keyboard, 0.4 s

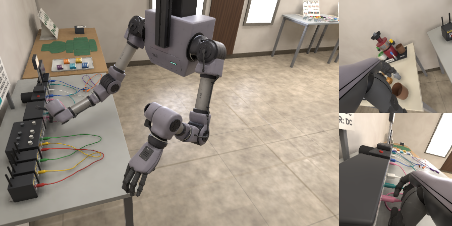R -651 871 1132, -39 92 7, -6 -11 99, 12, tips 14 26 109, 22 63 109, 5 43 75, -11 40 65, -27 37 59. L -59 635 522, 0 100 0, 68 0 73, 96, tips 15 12 123, 26 -106 124, 5 -106 125, -16 -106 122, -40 -102 103. Base. Camera 897, 4 57 82, 100 -6 0

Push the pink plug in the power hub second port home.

R> x2 thumb 0 4 -1 middle 0 -1 -1
